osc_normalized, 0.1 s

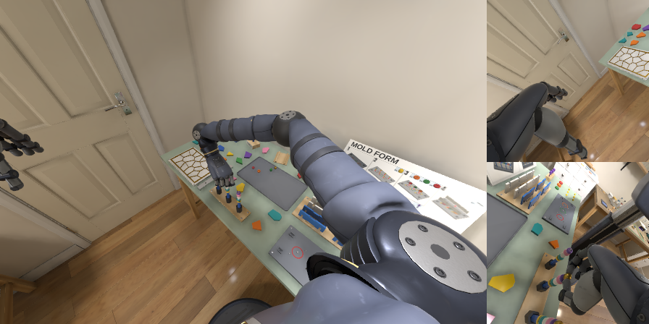R 521 -198 146, 0 0 -100, -99 -11 0, 2, tips 18 33 106, 19 58 108, 6 43 71, -10 40 63, -21 39 57. L 549 218 439, 0 0 -100, -100 0 0, 96, tips 15 12 123, 21 -106 124, 4 -106 125, -13 -107 122, -28 -104 102. Base. Head -31 44. Camera 121 -41 668, 62 -37 -69, -51 -86 0

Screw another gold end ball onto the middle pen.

[0.005, 0.000, -0.001, -0.002, 0.000, -0.299, 1.00, 0.000, 0.000, 0.000, 0.000, 0.000, 0.000, 0.000, 0.000, -0.006, 0.000, 0.000, 0.000, -0.001, 0.003, -0.007, 0.000, 0.000, 0.000, 0.000, 0.000, 0.000, -1.00, 0.000, 0.000, 0.000, 0.000, 0.000, 0.000, 0.000, 0.000, 0.000, 0.000, 0.000, 0.000, 0.000, 0.000, 0.000, 0.000, 0.000, 0.000, 0.000, 0.000]
